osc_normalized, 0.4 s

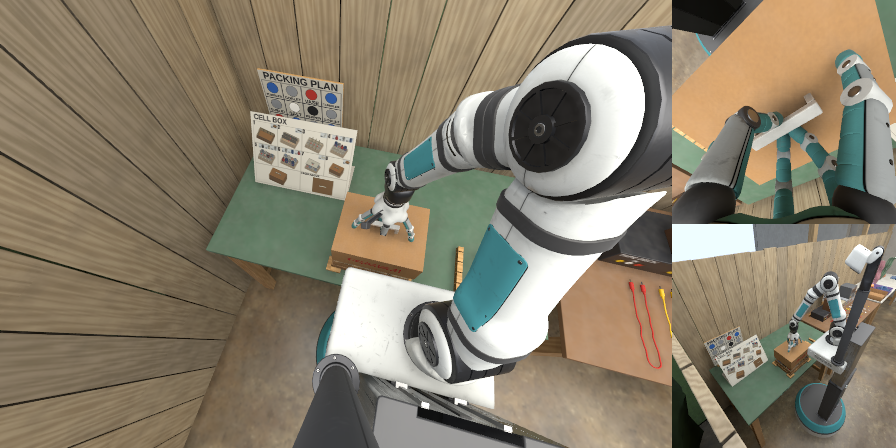R 371 136 239, -1 1 -100, 100 -1 -1, 12, tips 0 -15 146, 89 -29 145, 8 11 146, -8 11 146, -89 -29 145. Base. Camera 1 203 965, 41 10 -90, 24 -97 0

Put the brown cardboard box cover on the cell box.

[0.002, 0.002, -0.060, 0.000, 0.000, 0.000, 1.00, 0.000, 0.000, 0.000, 0.000, 0.000, 0.000, 0.000, 0.000, 0.000, 0.000, 0.000, 0.000, 0.000, 0.000, 0.000, 0.000, 0.000, 0.000]
